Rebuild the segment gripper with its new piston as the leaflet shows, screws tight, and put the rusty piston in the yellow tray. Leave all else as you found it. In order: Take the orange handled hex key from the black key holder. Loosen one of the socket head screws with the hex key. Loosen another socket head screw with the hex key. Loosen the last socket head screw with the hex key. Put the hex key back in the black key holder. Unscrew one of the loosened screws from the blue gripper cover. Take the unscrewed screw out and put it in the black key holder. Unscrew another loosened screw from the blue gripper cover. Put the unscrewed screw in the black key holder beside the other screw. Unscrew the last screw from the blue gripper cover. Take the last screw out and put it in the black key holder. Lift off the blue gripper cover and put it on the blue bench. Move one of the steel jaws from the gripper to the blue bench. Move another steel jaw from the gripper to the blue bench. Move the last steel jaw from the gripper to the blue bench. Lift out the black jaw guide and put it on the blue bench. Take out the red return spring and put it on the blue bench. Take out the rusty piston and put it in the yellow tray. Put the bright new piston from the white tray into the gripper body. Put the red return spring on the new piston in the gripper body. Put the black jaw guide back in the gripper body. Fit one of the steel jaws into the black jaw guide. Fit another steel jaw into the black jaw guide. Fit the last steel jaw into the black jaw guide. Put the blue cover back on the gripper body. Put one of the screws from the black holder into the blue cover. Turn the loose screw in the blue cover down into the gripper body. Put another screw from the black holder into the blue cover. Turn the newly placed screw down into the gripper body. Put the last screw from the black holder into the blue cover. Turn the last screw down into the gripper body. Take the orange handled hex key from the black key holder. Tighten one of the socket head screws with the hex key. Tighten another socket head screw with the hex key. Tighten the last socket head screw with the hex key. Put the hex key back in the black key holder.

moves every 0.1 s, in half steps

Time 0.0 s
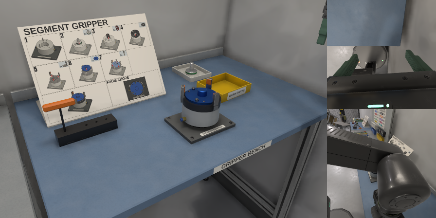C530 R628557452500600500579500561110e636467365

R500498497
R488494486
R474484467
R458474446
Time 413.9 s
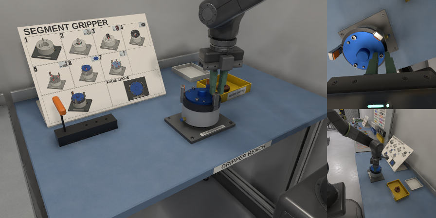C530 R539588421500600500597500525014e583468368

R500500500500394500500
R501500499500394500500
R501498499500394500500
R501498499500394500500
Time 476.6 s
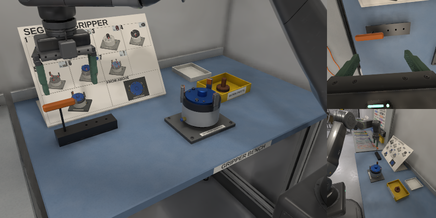C530 R445572396500600500584500554104e530498363

hold
hold
hold
hold
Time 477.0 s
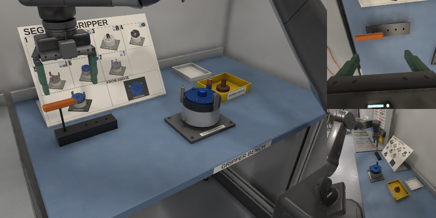C530 R445572396500600500584500554104e530498363

hold
hold
hold
hold
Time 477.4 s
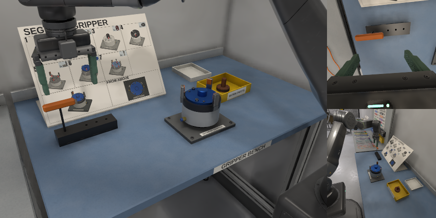C530 R445572396500600500584500554104e530498363

done
